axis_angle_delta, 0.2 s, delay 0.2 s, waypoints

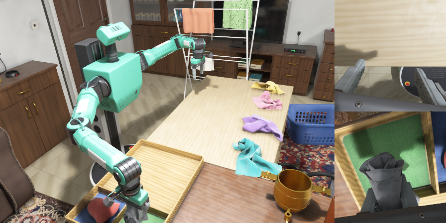R 644 -721 875, 0 0 -100, -100 10 0, 26. L 467 365 961, -1 1 -100, -19 -98 -1, 80. Base. Camera 1082 -1212 1668, -42 75 -51, 89 45 -7

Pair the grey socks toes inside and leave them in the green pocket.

right position: 0.3 -0.3 -5.9; rotation: 0.15 -0.70 -0.70 0.1; gripper: 2.6
left position: 0.0 0.0 0.1; rotation: -0.97 -0.26 0.00 0.9
base: 0.0 0.0 0.0
